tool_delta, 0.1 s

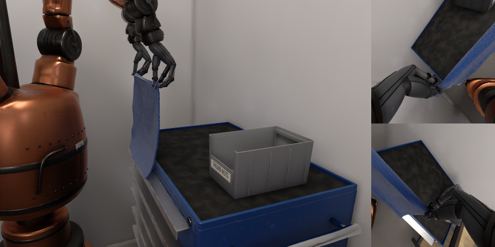R -82 107 815, -29 95 -11, 89 31 35, 2, tips 11 32 106, 16 45 106, 3 48 104, -11 41 102. L -185 104 1074, -43 89 -17, -83 -46 -33, 0, tips 13 -31 106, 19 -45 106, 4 -44 105, -11 -38 102. Camera 363, 0 27 96, 100 0 0

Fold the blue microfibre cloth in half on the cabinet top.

R499540497493499500498t504523491i500484494m500499499 L501461490518500500499t502478491i498512495m500504498r500500500
